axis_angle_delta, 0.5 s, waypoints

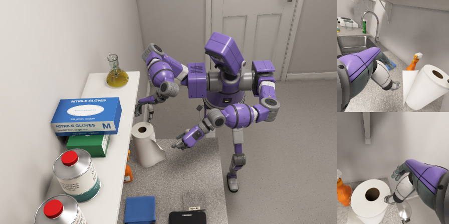R 384 -466 263, 27 -26 -93, -57 -82 6, 60, tips 15 10 124, 21 85 126, 4 84 125, -12 85 122. L 531 -302 234, -26 -71 -65, -92 39 -6, 28, tips 15 -16 124, 15 -75 125, 6 -44 74, -10 -40 66. Camera 1507 -228 1342, -73 -7 -68, -3 100 -7

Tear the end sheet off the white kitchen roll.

right position: 0.0 0.0 0.0; rotation: -0.04 0.87 -0.49 0.2; gripper: 6.0; thumb: 0.0 0.0 0.0; index: 0.0 0.0 -0.1; middle: 0.0 -0.1 0.0; ring: 0.0 0.0 0.0
left position: 0.9 -4.2 -0.6; rotation: -0.57 0.66 -0.49 3.4; gripper: 2.7; thumb: 0.0 0.0 0.0; index: 0.0 -0.1 0.0; middle: 0.0 0.0 0.0; ring: 0.1 0.0 0.0
